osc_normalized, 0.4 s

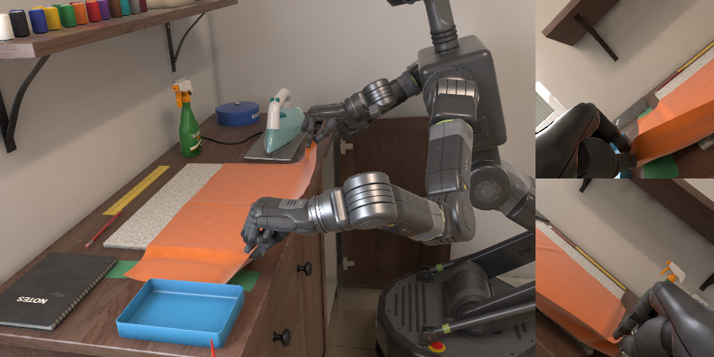R 433 180 869, 51 12 -85, 83 19 52, 0, tips 8 40 124, 19 44 123, 6 45 66, -10 42 59, -21 41 53. L 432 731 869, 56 1 -83, -83 4 -55, 0, tips 15 -40 126, 17 -52 126, 6 -45 63, -10 -43 55, -22 -42 50. Camera 195 1443 1301, 25 -89 -38, -97 -24 -7

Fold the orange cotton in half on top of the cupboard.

[0.294, -0.002, 0.222, -0.084, 0.331, 0.002, 1.00, -0.001, 0.032, -0.012, 0.005, -0.030, -0.010, 0.000, 0.000, -0.006, -0.006, 0.006, -0.009, -0.002, 0.007, -0.014, 0.309, -0.008, 0.232, 0.105, 0.248, 0.300, 1.00, 0.000, 0.000, 0.000, 0.000, 0.000, 0.000, 0.000, 0.000, 0.000, 0.000, 0.000, 0.000, 0.000, 0.000, 0.000]
